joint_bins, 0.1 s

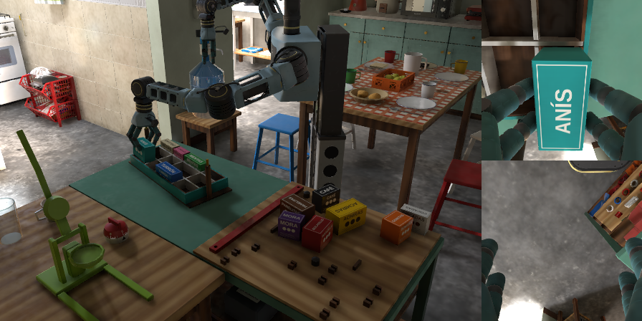R joints -14 129 30 119 -52 82 131, 385 -261 304, 0 0 -100, 0 100 0, 112, tips 19 -66 131, 19 66 131, -19 66 131, -19 -66 131. L joints 71 27 -67 63 -116 89 70, 615 204 99, 11 2 -99, 77 63 10, 38, tips 18 27 131, 19 -28 131, -19 -28 131, -19 27 131. Torso joints 731. Base. Camera 257 1709 779, 0 -89 -45, -100 1 -2

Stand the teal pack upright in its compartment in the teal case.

128 128 128 128 128 128 128 255 128 128 128 128 128 128 128 128 128 128 128 128 129 123 127 117 130 129 123 53 128 128 128 128 128 128 128 128 128 128 128 128 128 128 128 128
